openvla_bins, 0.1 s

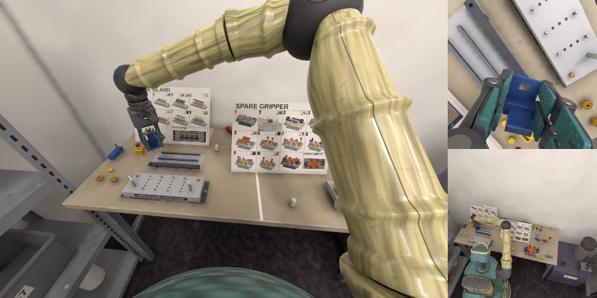R -282 -27 595, -1 78 63, -83 35 -44, 36. Base. Camera 502, 0 -78 -63

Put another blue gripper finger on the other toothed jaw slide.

146 130 127 127 124 124 58 128 128 128
